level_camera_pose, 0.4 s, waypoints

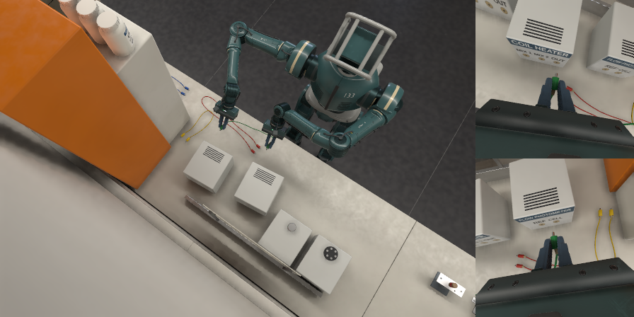R -152 1523 631, -27 82 -50, -88 0 48, 12. L 79 1530 529, -27 82 -51, -88 0 47, 13. Base. Camera 1711, -5 96 29, 100 5 0
R462881408473582450412500548012 L520882382473582449412500547013 B500500500

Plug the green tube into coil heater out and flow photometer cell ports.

R456904402472582450412500548000 L515905376472582450412500548000
